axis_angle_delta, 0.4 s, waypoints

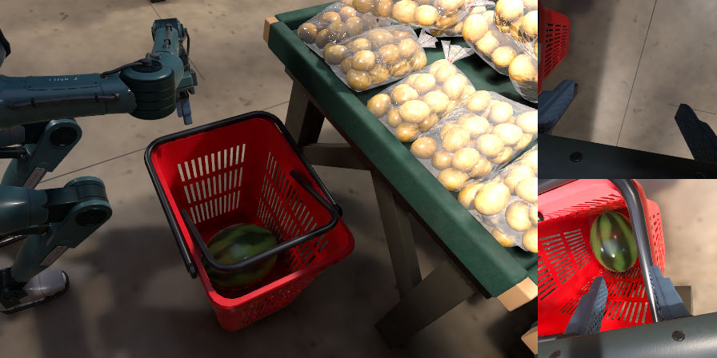R 477 -110 538, -3 -36 -93, 5 93 -36, 46. L 441 182 839, 0 0 -100, 0 100 0, 110. Camera 222 -820 1271, 38 47 -79, 86 -50 11

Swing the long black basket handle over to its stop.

right position: 0.0 2.2 -1.4; rotation: -0.99 0.11 0.00 0.7
left position: 0.0 0.0 0.0
